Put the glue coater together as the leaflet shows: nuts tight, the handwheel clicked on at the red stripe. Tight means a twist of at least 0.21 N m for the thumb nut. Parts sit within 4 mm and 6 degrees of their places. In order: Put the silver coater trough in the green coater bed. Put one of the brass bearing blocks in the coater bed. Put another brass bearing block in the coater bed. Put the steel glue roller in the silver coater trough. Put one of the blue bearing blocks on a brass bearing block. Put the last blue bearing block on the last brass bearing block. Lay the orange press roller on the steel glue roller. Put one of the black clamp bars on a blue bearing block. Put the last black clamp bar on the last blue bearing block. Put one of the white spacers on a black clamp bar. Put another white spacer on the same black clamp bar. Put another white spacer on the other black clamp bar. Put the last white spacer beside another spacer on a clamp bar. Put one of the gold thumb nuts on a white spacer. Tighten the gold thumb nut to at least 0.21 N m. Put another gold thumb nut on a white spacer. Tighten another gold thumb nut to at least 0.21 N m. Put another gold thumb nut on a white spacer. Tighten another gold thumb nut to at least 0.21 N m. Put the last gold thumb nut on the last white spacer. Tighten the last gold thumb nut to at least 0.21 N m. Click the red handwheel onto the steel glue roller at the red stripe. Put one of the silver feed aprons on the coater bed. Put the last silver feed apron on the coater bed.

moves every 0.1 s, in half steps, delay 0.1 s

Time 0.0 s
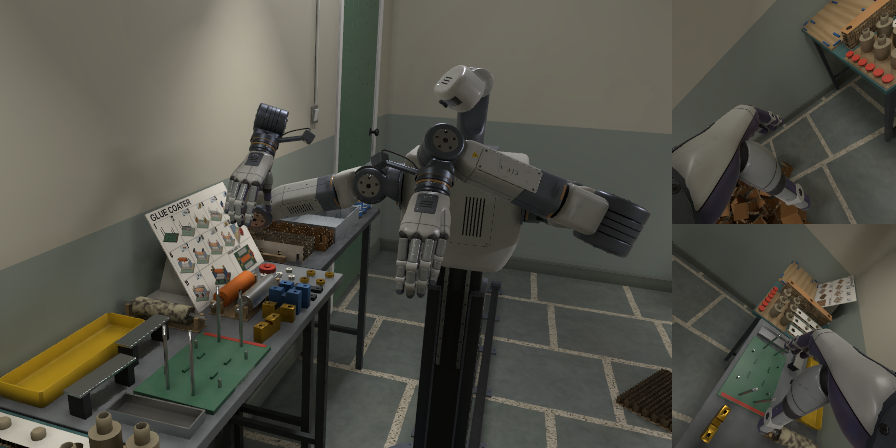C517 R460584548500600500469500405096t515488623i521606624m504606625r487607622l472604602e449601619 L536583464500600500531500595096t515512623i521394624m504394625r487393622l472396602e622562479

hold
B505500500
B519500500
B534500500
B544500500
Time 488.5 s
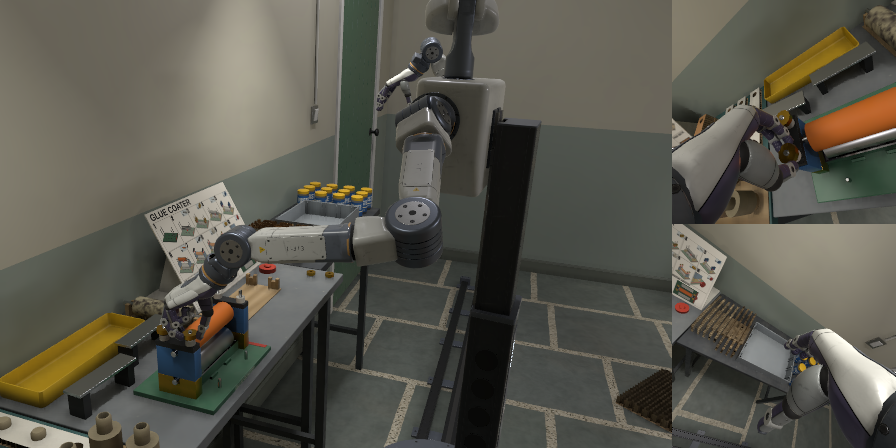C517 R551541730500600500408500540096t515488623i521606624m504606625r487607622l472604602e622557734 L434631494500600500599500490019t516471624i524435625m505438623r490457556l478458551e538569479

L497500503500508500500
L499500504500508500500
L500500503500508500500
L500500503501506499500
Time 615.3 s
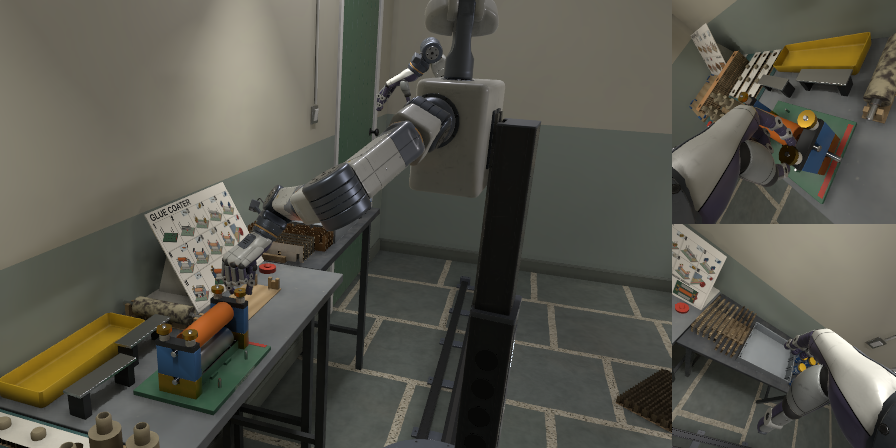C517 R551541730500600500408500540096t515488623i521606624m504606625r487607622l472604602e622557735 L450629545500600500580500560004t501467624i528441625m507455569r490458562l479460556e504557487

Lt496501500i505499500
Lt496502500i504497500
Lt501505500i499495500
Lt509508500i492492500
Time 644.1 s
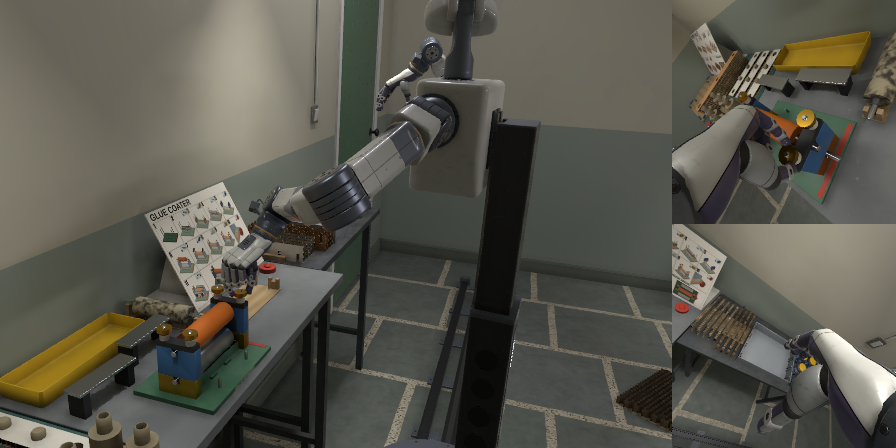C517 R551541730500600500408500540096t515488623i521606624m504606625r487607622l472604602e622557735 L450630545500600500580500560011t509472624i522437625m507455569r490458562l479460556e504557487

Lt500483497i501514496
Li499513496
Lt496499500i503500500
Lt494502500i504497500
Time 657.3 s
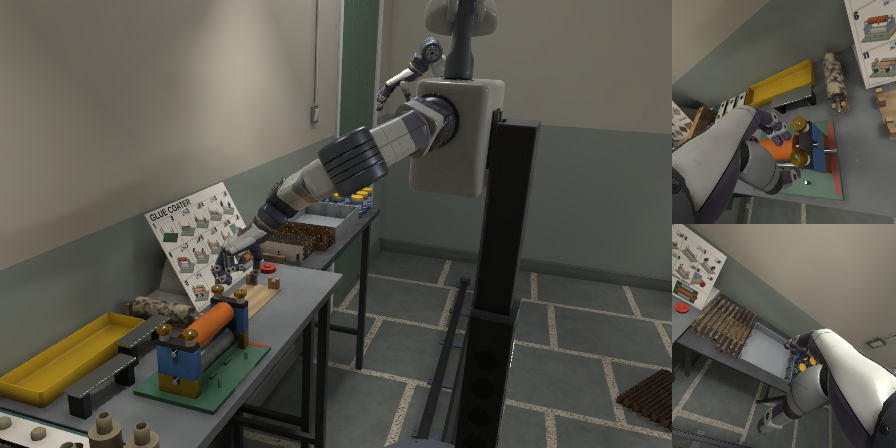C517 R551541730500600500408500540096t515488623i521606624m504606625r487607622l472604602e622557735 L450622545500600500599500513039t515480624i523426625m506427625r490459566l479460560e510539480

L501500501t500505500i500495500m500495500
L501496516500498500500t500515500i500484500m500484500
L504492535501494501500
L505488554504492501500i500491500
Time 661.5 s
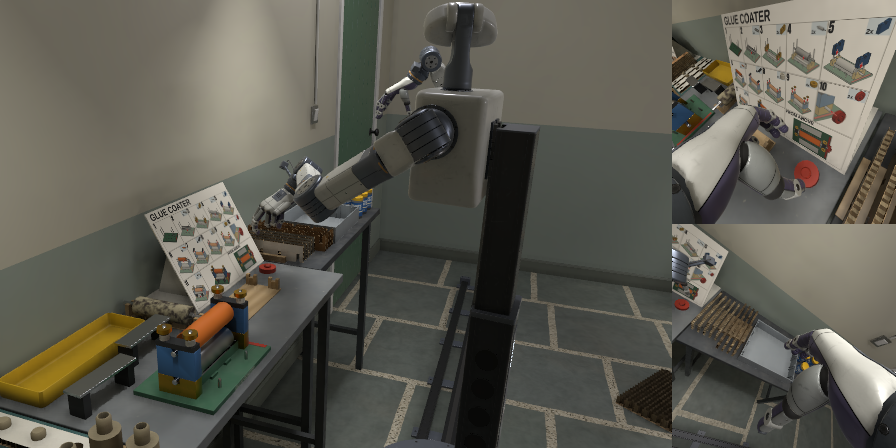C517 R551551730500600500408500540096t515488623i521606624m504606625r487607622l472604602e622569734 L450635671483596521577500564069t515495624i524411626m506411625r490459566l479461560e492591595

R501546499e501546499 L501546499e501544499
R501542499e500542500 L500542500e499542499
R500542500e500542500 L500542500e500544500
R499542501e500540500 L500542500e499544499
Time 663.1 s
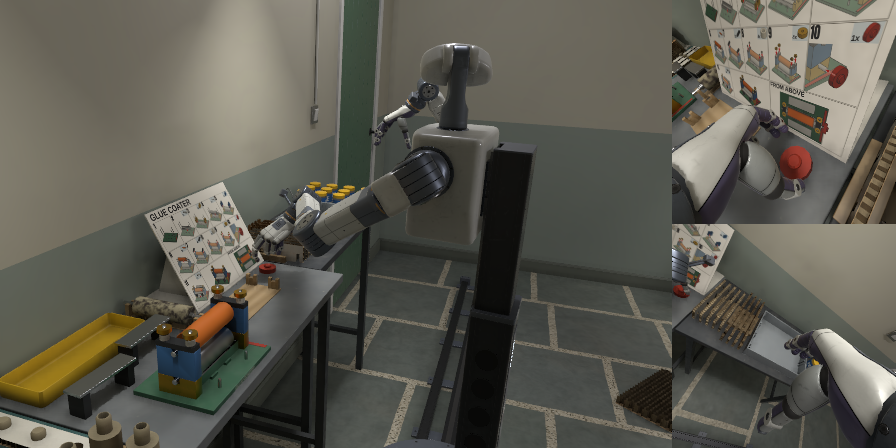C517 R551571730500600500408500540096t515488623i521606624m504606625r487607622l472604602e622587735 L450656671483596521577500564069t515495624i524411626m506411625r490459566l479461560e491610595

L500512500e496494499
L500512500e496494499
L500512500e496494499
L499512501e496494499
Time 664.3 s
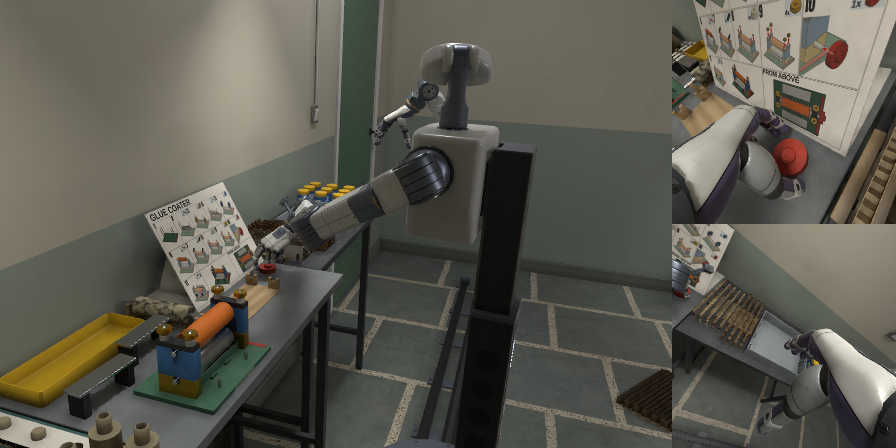C517 R551571730500600500408500540096t515488623i521606624m504606625r487607622l472604602e622587735 L450663671482596521577500564069t515495624i524411626m506411625r490459566l479461560e489606596

L500508500e496494501
L500508500e497494500
L500506500e496492499
L500506500e494492500
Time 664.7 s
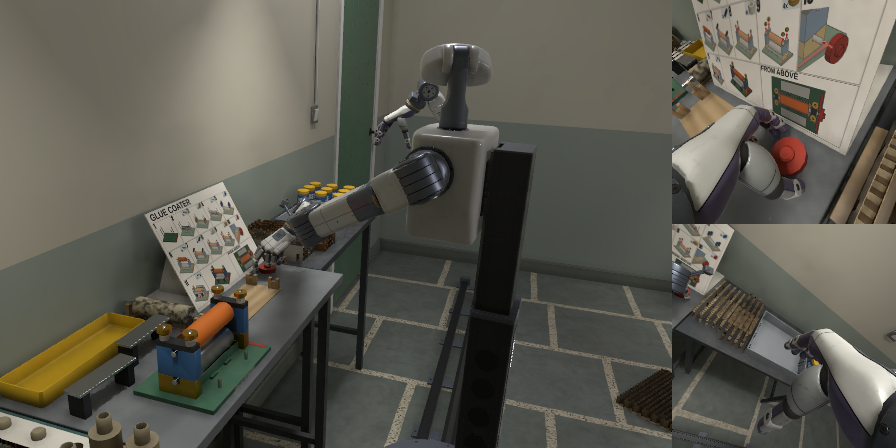C517 R551571730500600500408500540096t515488623i521606624m504606625r487607622l472604602e622587735 L450665671482596521577500564069t515495624i524411626m506411625r490459566l479461560e488605597

L501504499e494492500
L500504497e496492499
hold
L500504500
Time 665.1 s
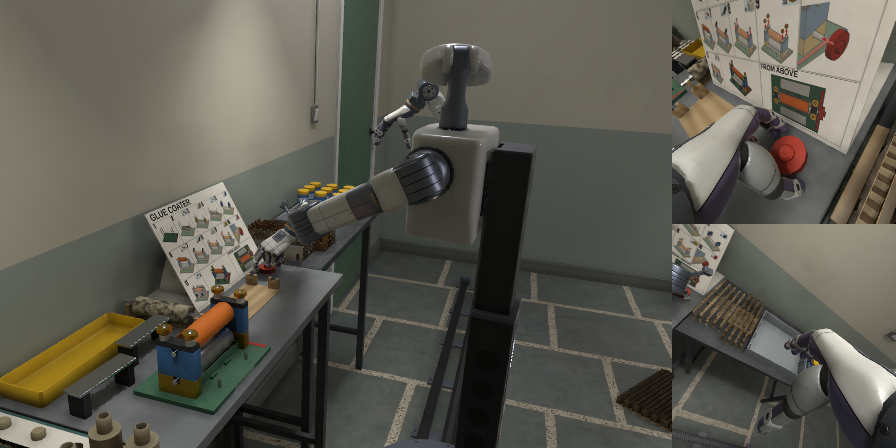C517 R551571730500600500408500540096t515488623i521606624m504606625r487607622l472604602e622587735 L450665671482596521576500564069t515495624i524411626m506411625r490459566l479461560e487603597

L500504500
L500500500
hold
hold
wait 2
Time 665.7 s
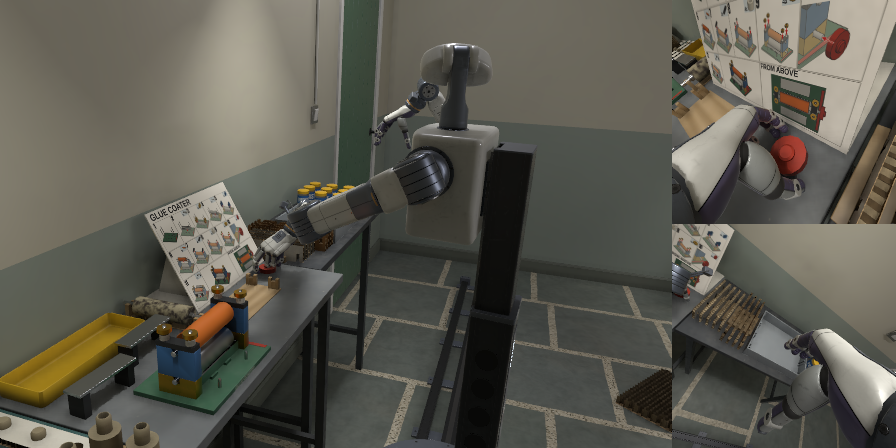C517 R551571730500600500408500540096t515488623i521606624m504606625r487607622l472604602e622587735 L450665671482596521576500564069t515495624i524411626m506411625r490459566l479461560e487603597

hold
Lt500498500m500501500
L500502500t500487500i500511500m500512500
hold
Lt500488500i500511500m500512500
Lt500499500i500501500m500501500
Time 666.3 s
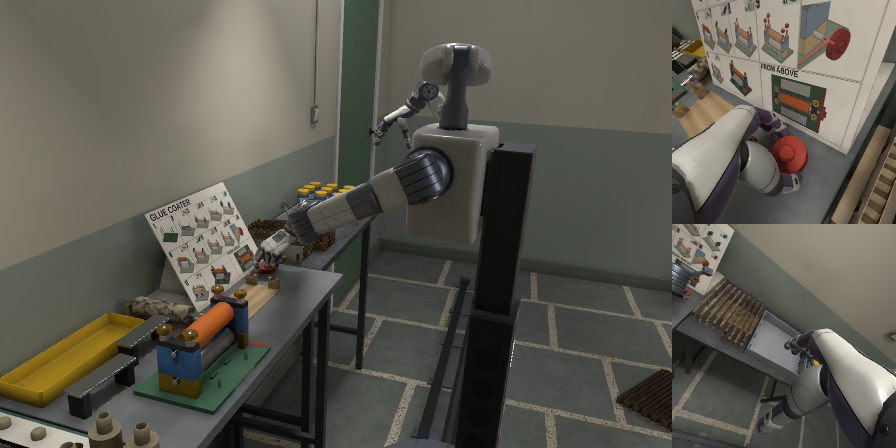C517 R551571730500600500408500540096t515488623i521606624m504606625r487607622l472604602e622587735 L450665671482596520576500564049t515485624i524420626m506421625r490459566l479461560e487603597

Lt501487498i499506499m500504499r500500498l500499498
Lt502473494i499512498m499510497r500500497l500500497
Lt503468491i499516497m499514496r500500497l501500497
Lt503470492i499516497r500500497l501500497
L500502500t503467490i498520496m500518495r500500497
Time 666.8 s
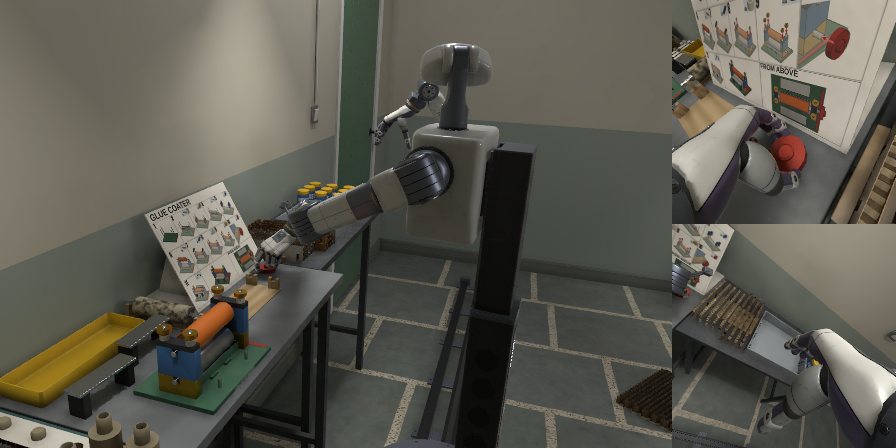C517 R551571730500600500408500540096t515488623i521606624m504606625r487607622l472604602e622587735 L450666671482596520577500564046t515482624i524421625m506422625r490460563l479461557e487603597

Lr500500497l500500498
Lr500500497l500500498
Ll500500498
Lt502468491r500499497l500499498
hold
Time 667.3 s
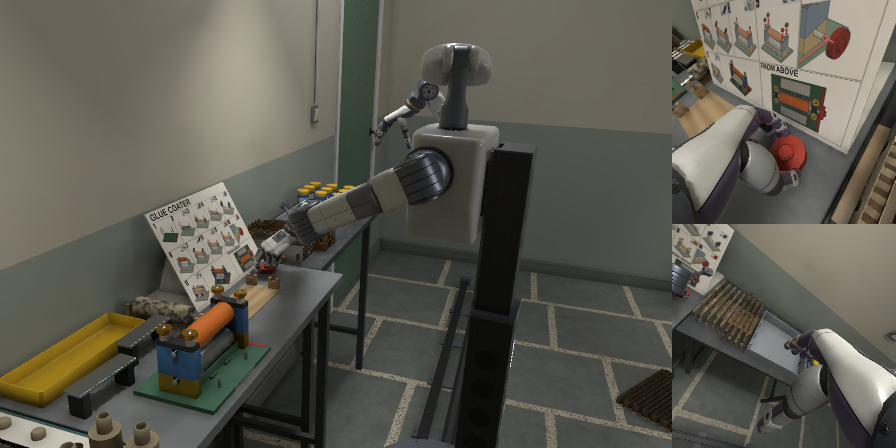C517 R551571730500600500408500540096t515488623i521606624m504606625r487607622l472604602e622587735 L450666671482596520576500564045t515482624i524421625m506422625r490459559l479460553e487603597

L499500501t502470492i498518497m499516496r500499498l500499499
L501492501t502471492r500499498l500499499
L500480500i498517497m500515496
L500464494t502472493m500515497r500499499l500499499
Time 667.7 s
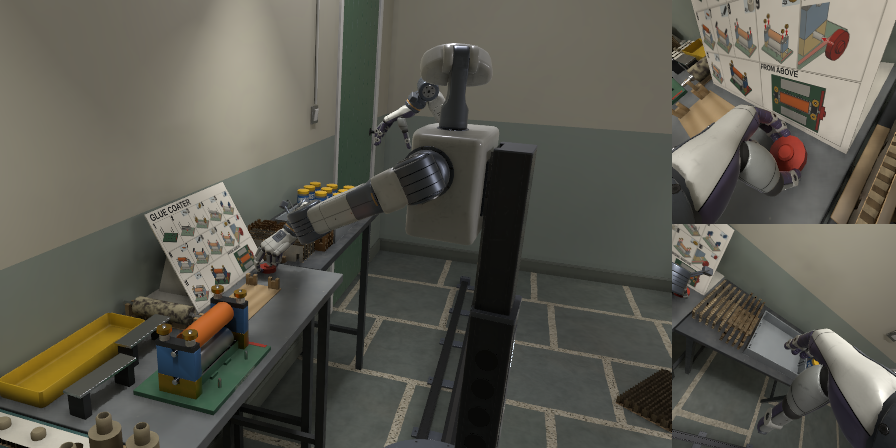C517 R551571730500600500408500540096t515488623i521606624m504606625r487607622l472604602e622587735 L450664671483596521577500564045t515482624i524422625m506422625r490458556l479459551e487603596

L503454489500502500500i498516497m500514497r500499499
L506456480500510500500
L505464473497516500500
L505474468493522499500
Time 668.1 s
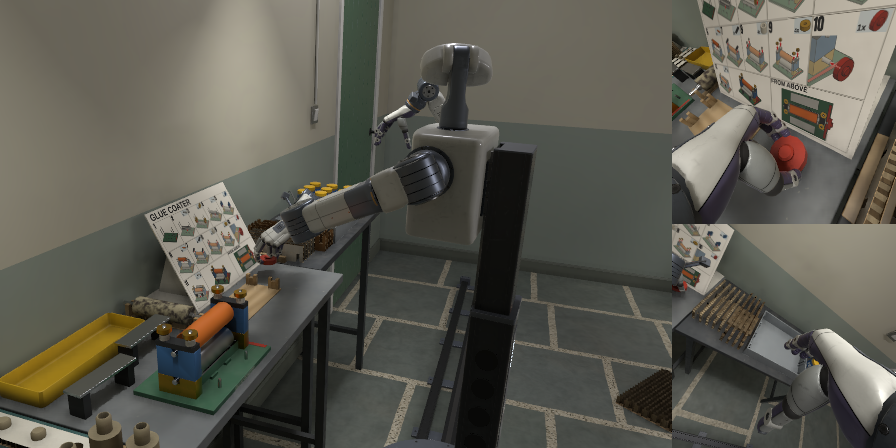C517 R551571730500600500408500540096t515488623i521606624m504606625r487607622l472604602e622587735 L451655667484596521580501560045t515483624i524422625m506422625r490457556l478458551e482601590

L505482465492528497500t502473493e468484444
L506488458492530497500
L506490455494532497500
L506490455494532497500t502472493
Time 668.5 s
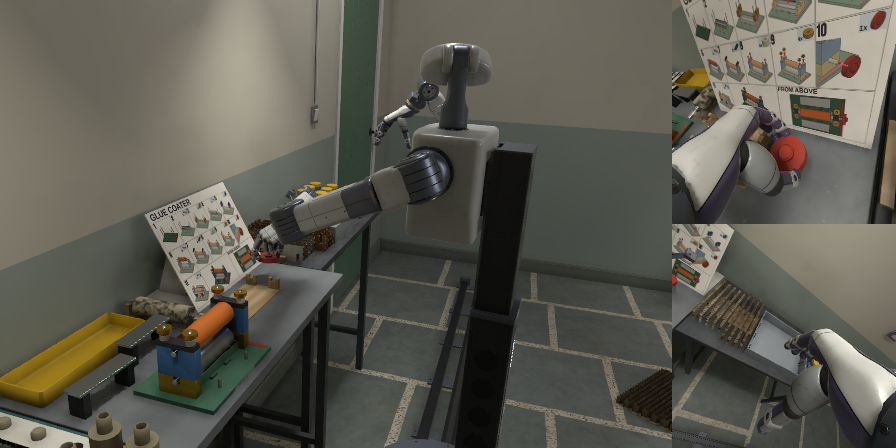C517 R551571730500600500408500540096t515488623i521606624m504606625r487607622l472604602e622587735 L453652659489598519591502541045t515483624i524422625m506422625r490457556l478458551e475598577

L506488455493530499500
L506488455492530497500
L505488453492530497500
L502488453494530497500e484474435
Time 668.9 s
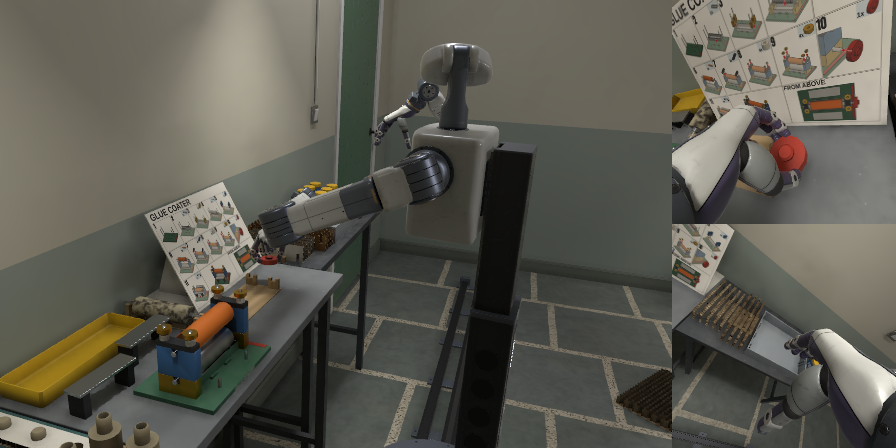C517 R551571730500600500408500540096t515488623i521606624m504606625r487607622l472604602e622587735 L454650649495599515598502519045t515483624i524422625m506422625r490457556l478458551e471595564

L501488452494530497500
L501490452493530499500
L499492453492530497500
L499490453490530498500
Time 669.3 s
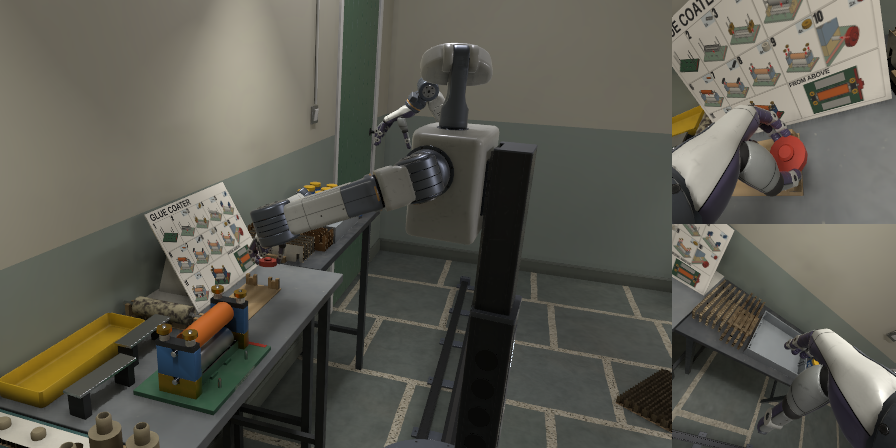C517 R551571730500600500408500540096t515488623i521606624m504606625r487607622l472604602e622588734 L454647638499599511600501497045t515483624i524422625m506422625r490457556l478458551e469590550

L501490449487528498500
L499492442482522501500e498470452
L498494438476516504500e496470462
L496494436473514504500e498472469
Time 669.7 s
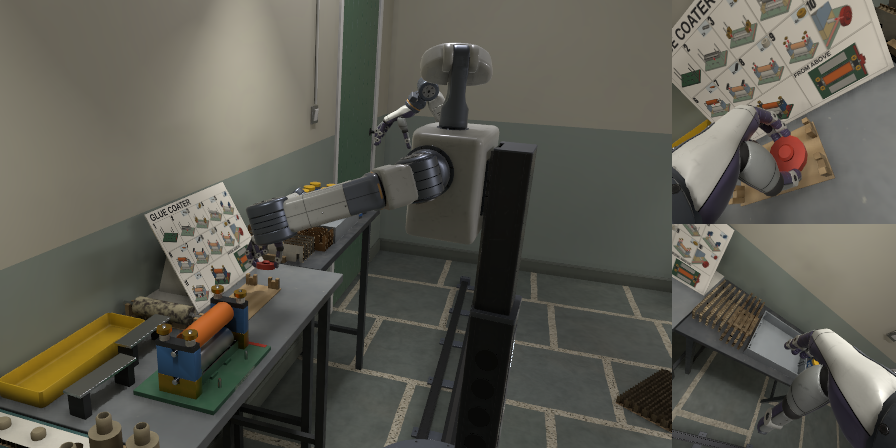C517 R551571730500600500408500540096t515488623i521606624m504606625r487607622l472604602e622587735 L454646626499600498598501480045t515483624i524422625m506422625r490457556l478458551e468584540

L494496436473514504500
L489494435472514505500
L489496432472514505500
L489496432473514504500
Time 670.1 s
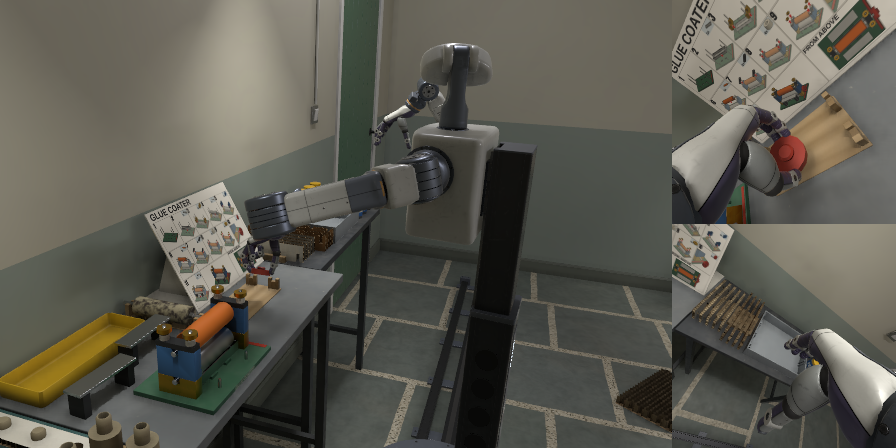C517 R551571730500600500408500540096t515488623i521606624m504606625r487607622l472604602e622587735 L452645611494597479595499470045t515483624i524422625m506422625r490457556l478458551e469580533

L489498432473514504500e506476466
L491498433472516505500e506476469
L494498436472516505500e507480470
L495500435472514505500e509484469
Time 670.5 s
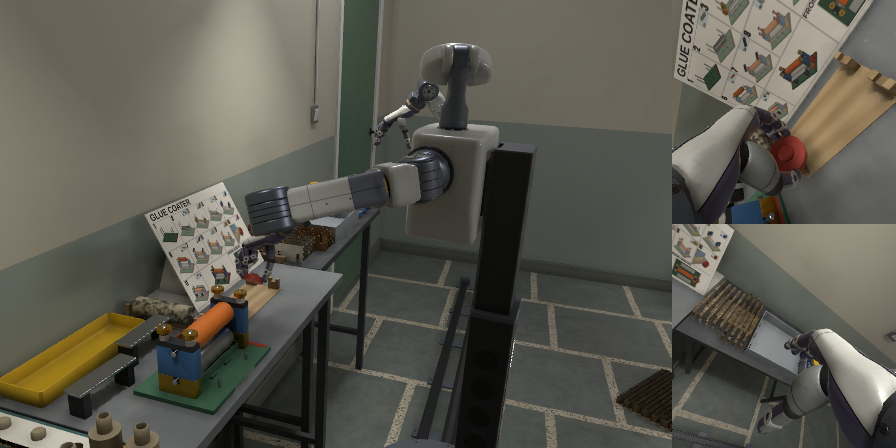C517 R551571730500600500408500540096t515488623i521606624m504606625r487607622l472604602e622587735 L450644596487591461591496460045t515483624i524422625m506422625r490457556l478458551e470575525

L495500435472512505500
L496502439472510505500
L496502450472508505500
L496504459469504505500
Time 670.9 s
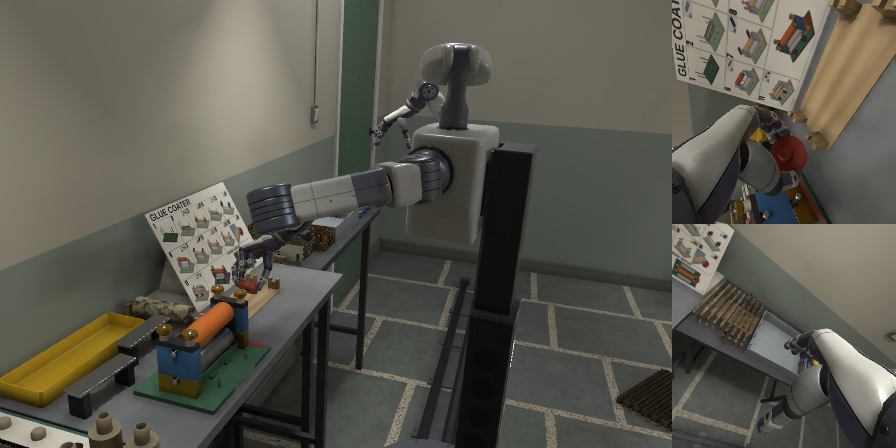C517 R551571730500600500408500540096t515488623i521606624m504606625r487607622l472604602e622587735 L449644583480581444588490454045t515483624i524422625m506422625r490457556l478458551e472573521

L498504466469500505500
L500504472469498505500
L502506473469496505500e488502531
L500508472469496505500e488504531
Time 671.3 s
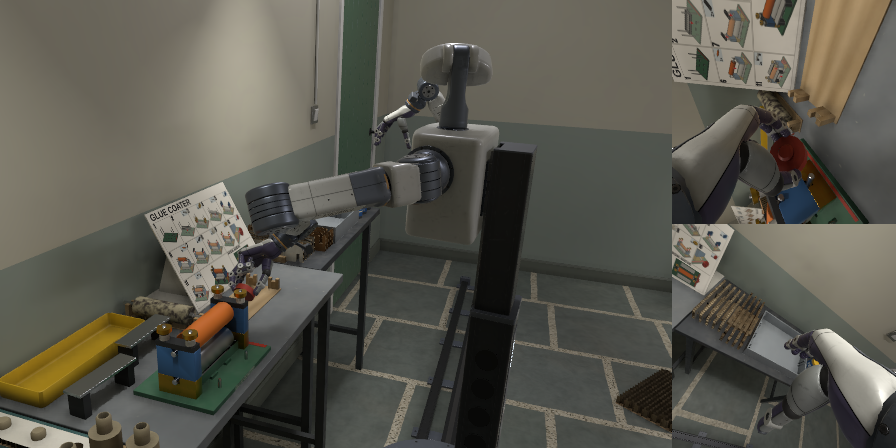C517 R551571730500600500408500540096t515488623i521606624m504606625r487607622l472604602e622587735 L448644576478565427589484458045t515483624i524422625m506422625r490457556l478458551e470574525

L499508470469498505500e490506530
L500510472469498505500
L499510473470498507500
L500510475472498505500
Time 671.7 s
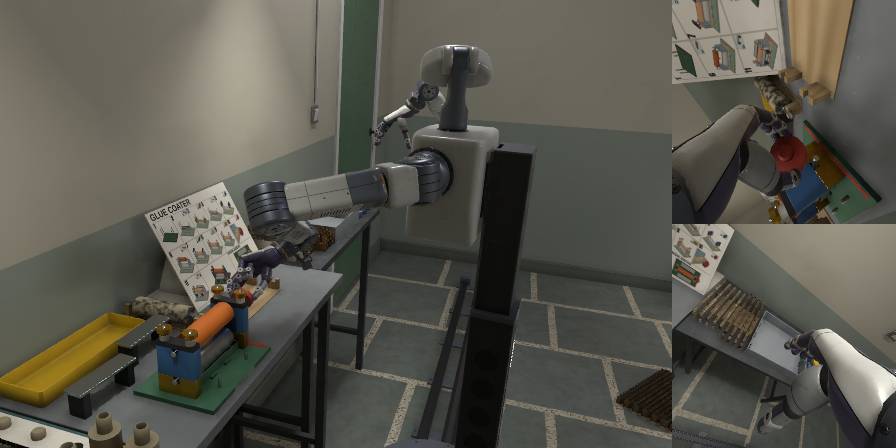C517 R551571730500600500408500540096t515488623i521606624m504606625r487607622l472604602e622587735 L448646569477547415591479464045t515483624i524422625m506422625r490457556l478458551e469576531

L500508475473498504500
L499506479477498505500
L499506484482498504500
L500504489487500501500e497498517
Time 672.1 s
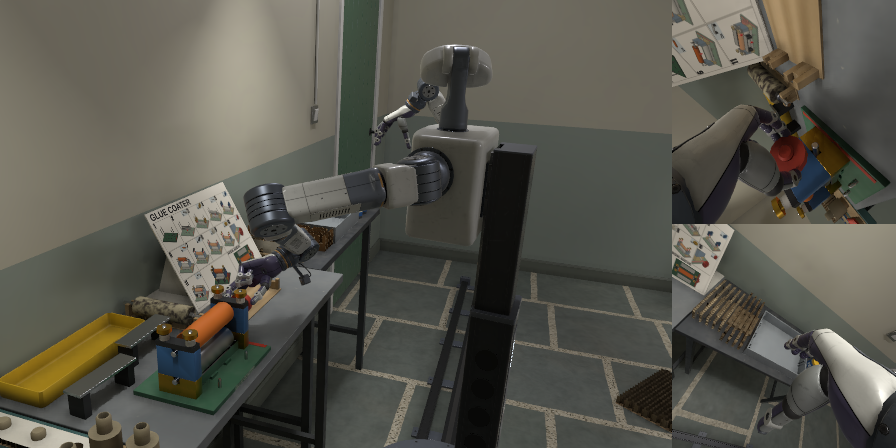C517 R551571730500600500408500540096t515488623i521606624m504606625r487607622l472604602e622587735 L448647564477531408592476469045t515483624i524422625m506422625r490457556l478458551e468578535

L500502492490500501500e494488517
Le496490513
hold
hold
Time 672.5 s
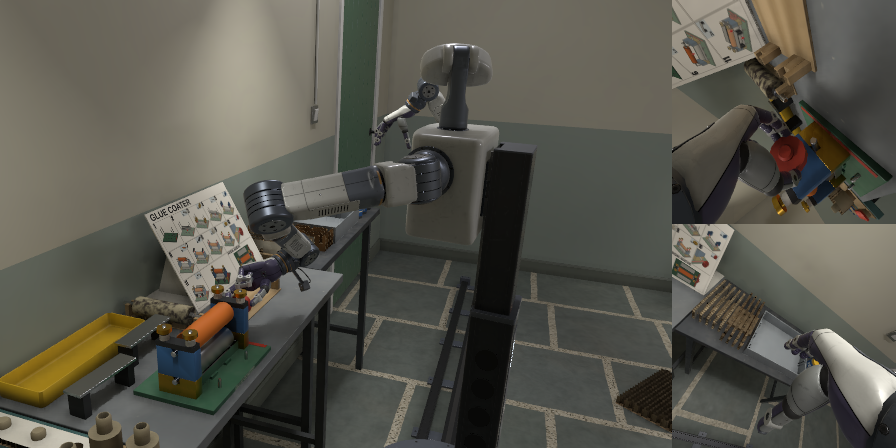C517 R551571730500600500408500540096t515488623i521606624m504606625r487607622l472604602e622587735 L448647563477526406592476470045t515483624i524422625m506422625r490457556l478458551e467577537

L500504500
L499508499
L499510499
L497510497499500501500
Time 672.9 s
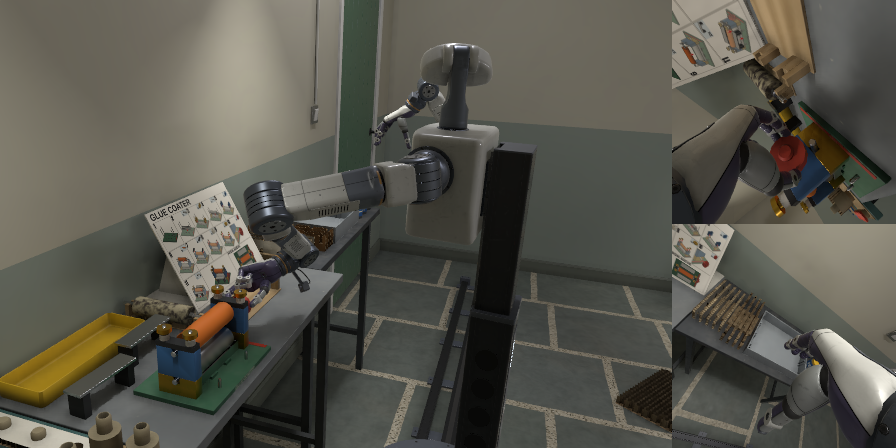C517 R551571730500600500408500540096t515488623i521606624m504606625r487607622l472604602e622587735 L448648563477526406592476470045t515483624i524422625m506422625r490457556l478458551e467578537

L499512496
L500512497
L500510497500500503500
L497510497t501472493m501514496
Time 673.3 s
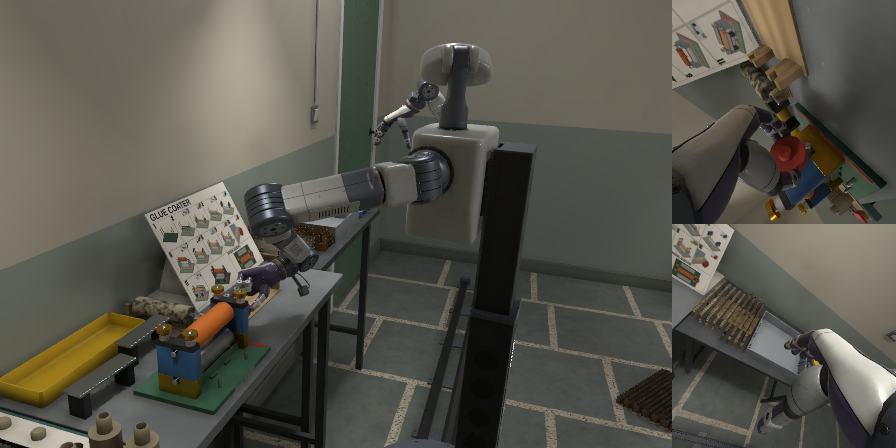C517 R551571730500600500408500540096t515488623i521606624m504606625r487607622l472604602e622587735 L447650562476525406593477470045t515483624i524422625m506422625r490457556l478458551e468579538

L499510496
L500510497
L499512499
L499512499
